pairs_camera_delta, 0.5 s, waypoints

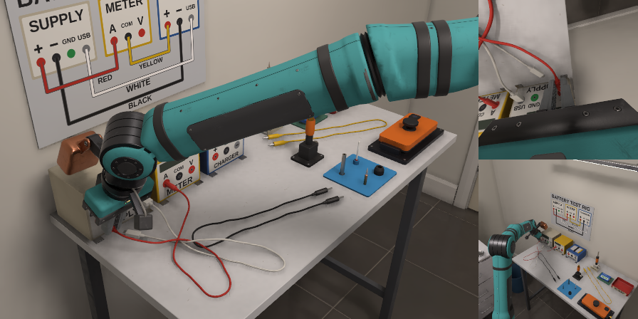R -234 119 947, -31 63 72, -67 39 -63, 10. Camera 658, 1 -85 -53

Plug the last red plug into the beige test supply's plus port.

position x=-6 y=-3 z=+4 rotation rx=+0.4 ry=+0.0 rz=+0.0 grip=-10
